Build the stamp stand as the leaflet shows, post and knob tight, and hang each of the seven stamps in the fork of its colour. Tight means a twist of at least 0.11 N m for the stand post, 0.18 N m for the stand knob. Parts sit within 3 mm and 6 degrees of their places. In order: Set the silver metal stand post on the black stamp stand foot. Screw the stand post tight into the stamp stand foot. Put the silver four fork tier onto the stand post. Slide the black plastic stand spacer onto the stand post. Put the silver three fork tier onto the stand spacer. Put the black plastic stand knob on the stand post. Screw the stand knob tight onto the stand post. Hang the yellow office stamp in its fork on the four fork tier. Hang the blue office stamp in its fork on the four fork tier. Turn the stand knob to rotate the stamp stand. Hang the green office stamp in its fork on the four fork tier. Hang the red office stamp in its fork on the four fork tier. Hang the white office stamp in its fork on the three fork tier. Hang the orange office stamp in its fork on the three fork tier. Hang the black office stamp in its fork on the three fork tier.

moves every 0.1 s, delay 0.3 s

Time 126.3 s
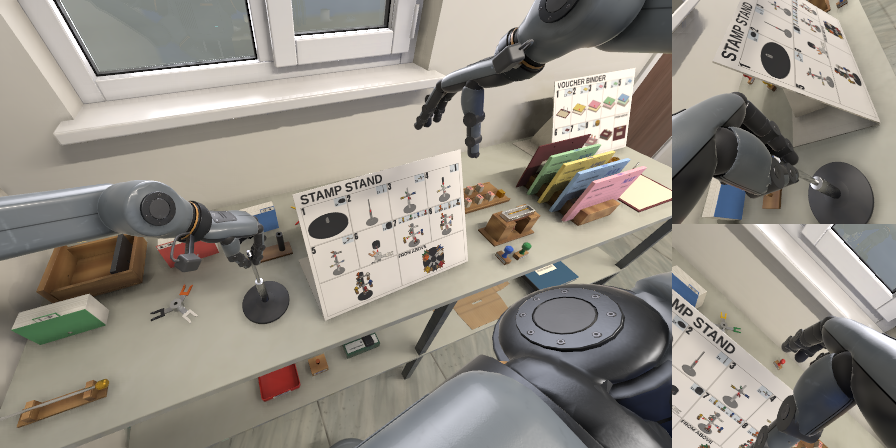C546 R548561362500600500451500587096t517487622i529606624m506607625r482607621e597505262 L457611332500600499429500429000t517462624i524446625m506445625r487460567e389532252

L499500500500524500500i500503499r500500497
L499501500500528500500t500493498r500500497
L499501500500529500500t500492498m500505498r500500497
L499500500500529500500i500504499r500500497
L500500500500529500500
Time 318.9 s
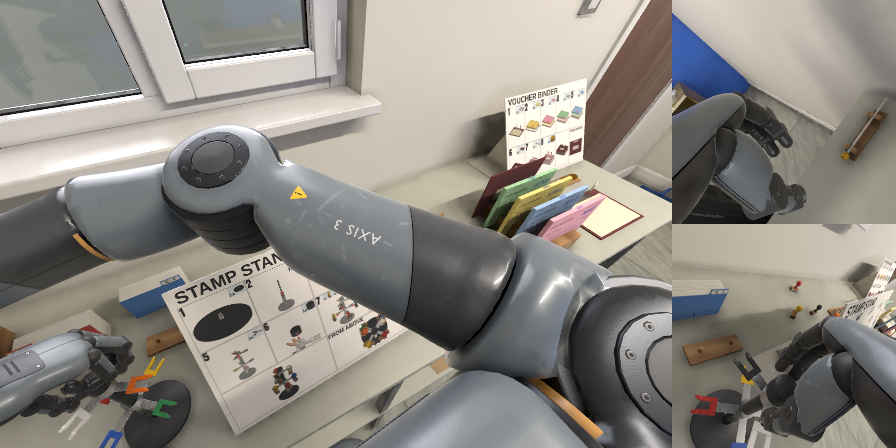C546 R415606277500600500552500585042t517518624i526576625m506576625r487542562e476540297 L361591245500600501493499600042t516482623i526424624m506424624r487460567e380525190

R500499499500494500500r500500501e501498502
R500500499500485500500e504483502
R500499500500474500500e507468503
R500499500500464500500
R501499500500458500500e517475516
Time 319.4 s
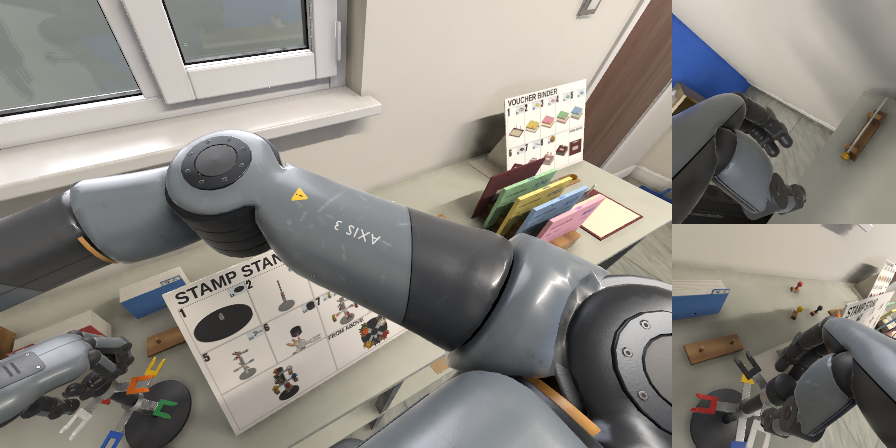C546 R415606277500600500549500587042t517517624i526576625m506576625r487541566e477541297 L361592245500600501493499600042t516482623i526424624m506424624r487460567e380525190

R502500500500457500500
R501499500499457500500
R500499500499457500500
R501500500500457500500
R501500500500457500500
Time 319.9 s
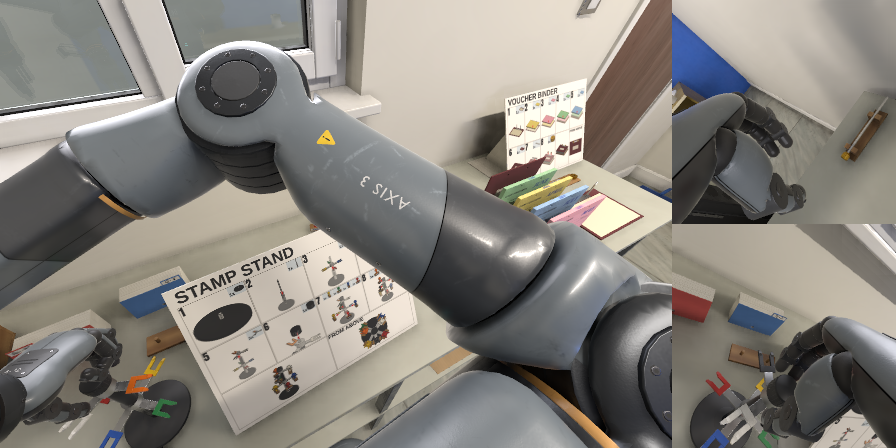C546 R415606277500600500484500599042t517517624i526576625m506576625r487541567e484526303 L361591245500600501493499600042t516482623i526424624m506424624r487460567e380525190

R501500500499457500500
R501500500499457500500
R501500501499457500500
R501500501499458500500e525514520
R500500501499463501500e519514515
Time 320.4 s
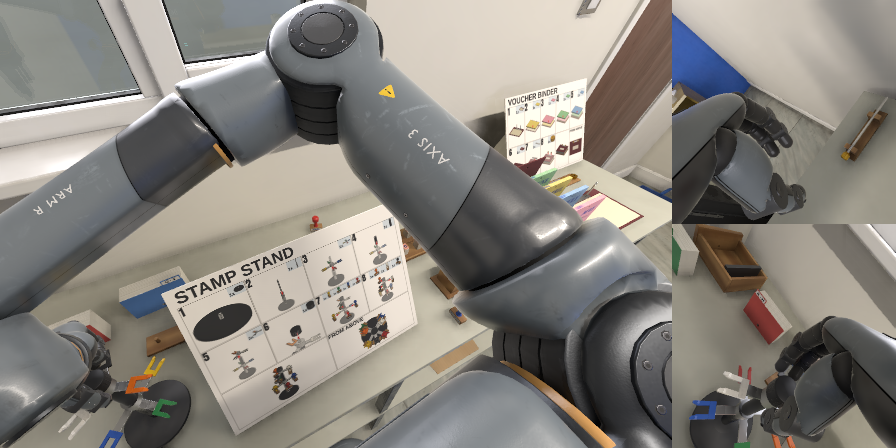C546 R415606276501600500416500555042t517517624i526576625m506576625r487541567e498523317 L361591245500600501493499600042t516482623i526424624m506424624r487460567e380525190

R499500501499472501500
R498500501499483500500
hold
R500500500499499500500
hold
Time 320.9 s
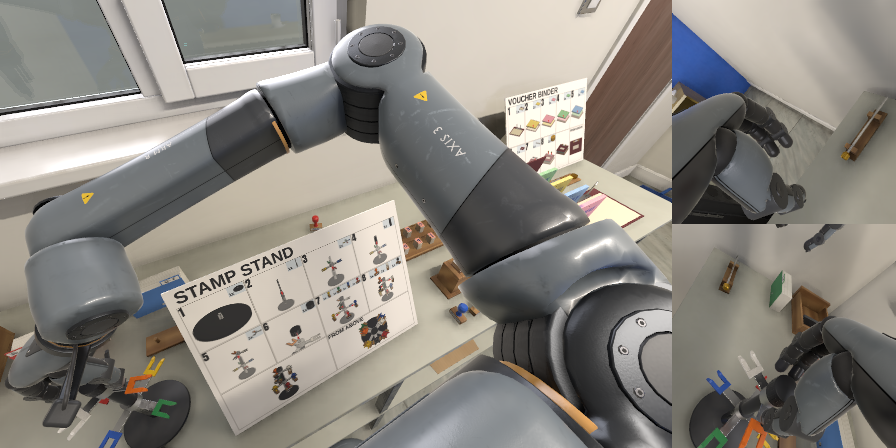C546 R416606276500600501401500486042t517517624i526576625m506576625r487541567e510530326 L360591245500600501493499600042t516482623i526424624m506424624r487460567e380525190

Rt500501500i500498500m500498500
Rt500505500i499494500m500494500
hold
Rt500505500i499494500m500494500
Rt500504500i499494500m500494500
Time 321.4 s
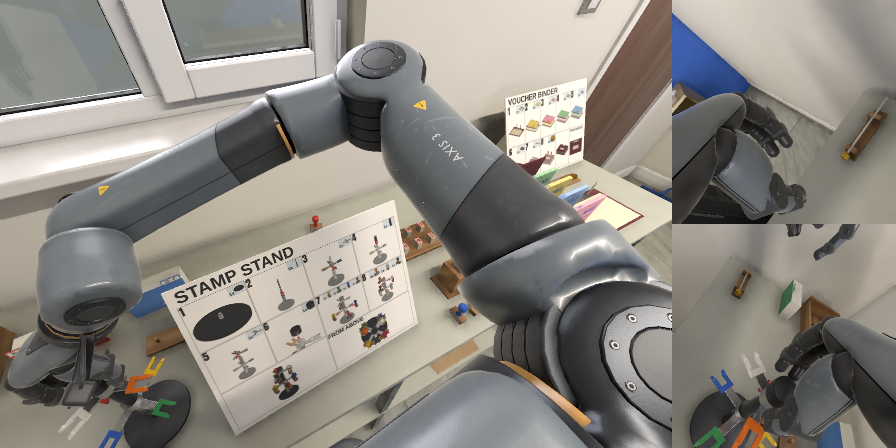C546 R416606276500600500402500480042t517517624i526575625m506576625r487541567e511532327 L360591245500600501493499600042t516482623i526424624m506424624r487460567e380525190

Rt500504500i499494500m500494500
Rt500504500i499494500m500494500
Rt500505500i500498500m500494500
Rt500503499i500497499m500497499
Rt500509498i500494498m500496498r500500498
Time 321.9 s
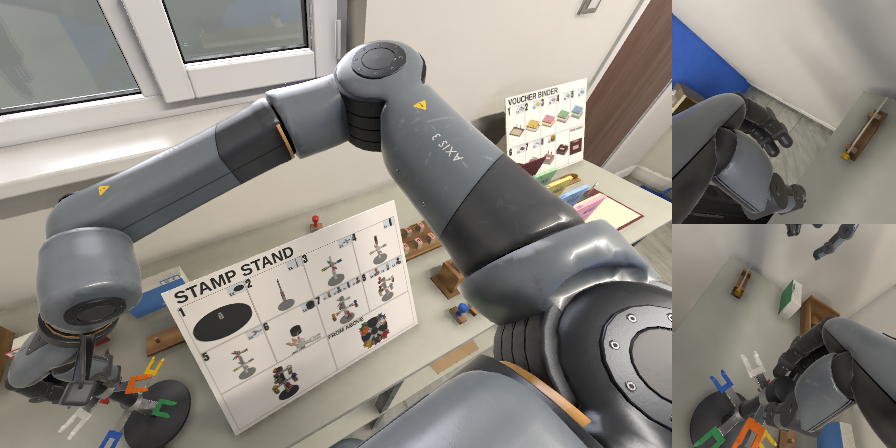C546 R416606276500600500402500480026t517524624i525566625m506567625r487541567e511532327 L361591245500600501493499600042t516482623i526424624m506424624r487460567e380525190

Rt501514496i499491497m500494496r500500497
Rt501511497i499493498m500495497
Rr500500497
R500500500500504500500m500495498r500500497
R500500500500510500500t501511498
R501500500500516500500r500500497
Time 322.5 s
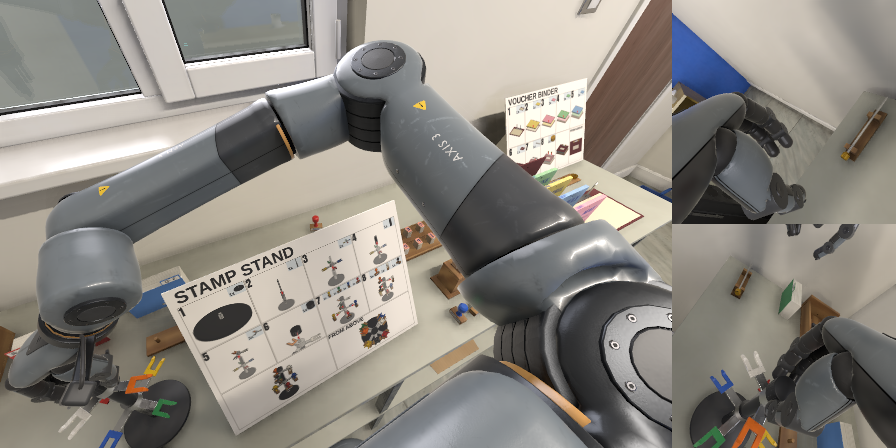C546 R416606276500600500402500480022t517526623i525564625m506564624r487541564e511532327 L361591245500600501493499600042t516482623i526424624m506424624r487460567e380525190

R500500500500523500500
R500500500501527499500t502512497m500494498r500500497
R500500500501528499500t502514497i499492498m500493498r500501497
R500500500500527500500t502514496
R501500500500527500500t502515496i499491497m500493497
